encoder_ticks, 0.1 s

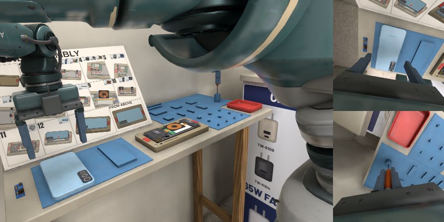R joints 86 58 -88 94 -92 88 -4, 486 -319 94, 0 0 -100, -65 76 0, 15. L joints 85 79 -93 121 -95 84 44, 362 341 74, 0 0 -100, 1 -100 0, 92. Torso joints 394. Base. Camera -116 395 271, 77 -56 -31, -60 -80 -6
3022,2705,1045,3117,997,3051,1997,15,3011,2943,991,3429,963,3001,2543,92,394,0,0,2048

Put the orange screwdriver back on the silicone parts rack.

3014,2704,1042,3116,992,3043,1997,0,3011,2943,991,3429,963,3000,2543,92,394,0,0,2048
